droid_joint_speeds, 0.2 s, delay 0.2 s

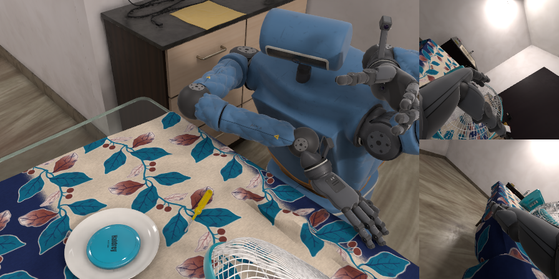R joints 125 -14 -90 98 70 -45 38, 397 288 730, 1 20 -98, 6 98 20, 28, tips 58 103 74, 33 142 97, 6 153 101, -22 144 97. L joints 32 126 59 143 -116 104 5, 483 305 1137, 99 -9 14, -10 -100 0, 96, tips 17 13 122, 29 -106 124, 6 -107 125, -18 -107 121. Torso joints 30. Camera 1067 548 1501, -53 -58 -62, -74 67 0

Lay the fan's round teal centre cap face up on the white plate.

[0.21, 0.33, 0.16, 0.25, 0.32, -0.06, -0.12, 0.72, 0.000, 0.000, 0.000, 0.000, 0.000, 0.000, 0.000, 0.007, -0.003, 0.000, 0.000, 0.000, 0.00, 0.00, 0.00, 0.00, 0.00, 0.00, 0.00, 0.00, 0.000, 0.000, 0.000, 0.000, 0.000, 0.000, 0.000, 0.000, 0.000, 0.000, 0.000, 0.000, 0.000]
